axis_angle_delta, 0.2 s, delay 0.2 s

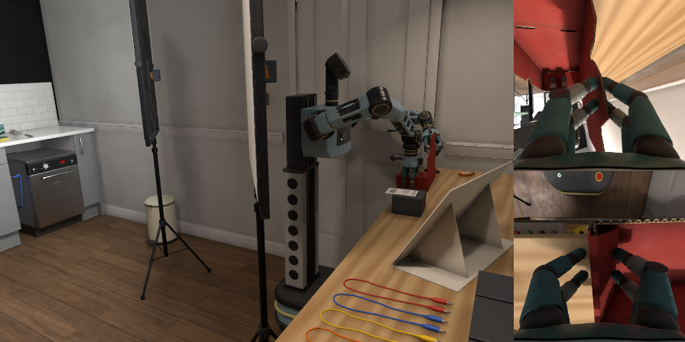R 408 72 859, 0 9 -100, -1 100 9, 35, tips 19 -25 131, 19 26 131, -19 26 131, -19 -25 131. L 477 305 964, 35 -69 -63, 94 28 21, 0, tips 19 7 131, 19 -7 131, -19 -7 130, -19 6 132. Base. Camera 742 -1769 1392, -52 82 -25, 85 53 -4

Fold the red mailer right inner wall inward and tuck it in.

right position: 0.0 -0.3 0.1; rotation: -0.99 -0.11 0.00 2.0; gripper: 3.2; thumb: 0.0 0.4 0.0; index: 0.0 0.1 0.0; middle: 0.0 0.1 0.0; ring: 0.0 0.5 0.0
left position: 0.0 0.0 0.0; rotation: -0.35 -0.87 0.34 0.2; gripper: 0.0; thumb: 0.0 -1.5 -0.8; index: 0.0 2.3 -1.3; middle: 0.0 1.9 -1.0; ring: 0.0 -2.4 -1.4
base: 0.0 0.0 0.0
